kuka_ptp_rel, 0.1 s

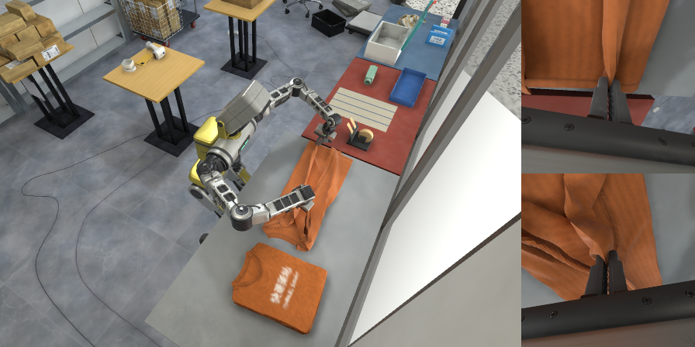R joints 102 35 -102 91 -61 80 156, 436 -97 88, -21 26 -94, -95 19 27, 4. L joints 102 67 -110 95 -79 95 -66, 385 379 31, -28 0 -96, -96 5 28, 4. Torso joints 283. Base. Camera 622 -901 1391, -26 55 -80, 90 43 1

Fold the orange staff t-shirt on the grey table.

R: PTP_REL {A1 0.40, A2 1.14, A3 -0.03, A4 2.75, A5 -0.16, A6 -0.57, A7 1.49}
R: GRIP(0.0)
L: GRIP(3.9)
